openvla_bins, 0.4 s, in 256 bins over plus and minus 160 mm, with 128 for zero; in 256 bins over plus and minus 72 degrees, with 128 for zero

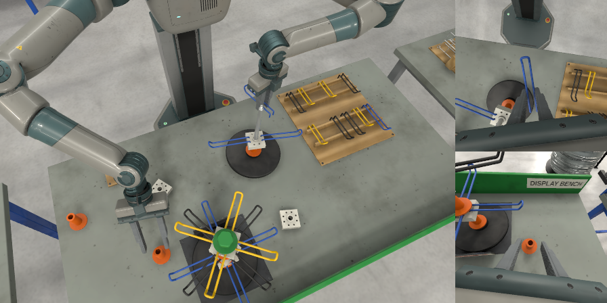R -207 269 834, 10 87 49, -98 17 -10, 52. L 122 -161 1019, -1 47 88, 76 -57 31, 21. Base. Camera 944, 1 -47 -88

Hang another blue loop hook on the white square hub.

128 128 128 128 128 128 104 105 159 111 128 147 163 0 128 128 128
